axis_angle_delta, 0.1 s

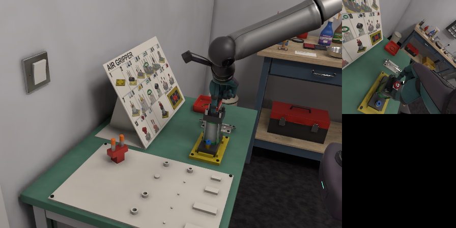R 493 -43 150, 1 2 -100, 0 -100 -2, 20, tips 15 22 124, 15 70 126, 6 44 69, -9 41 62, -21 40 56. Base. Camera 344 881 588, 27 -85 -46, -94 -33 6

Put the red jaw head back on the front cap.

gripper: 1.8; thumb: 0.0 0.1 0.0; index: 0.0 -0.1 0.0; middle: 0.0 0.0 0.2; ring: -0.1 0.1 0.2; little: 0.0 0.0 0.2
base: 0.0 0.0 0.0
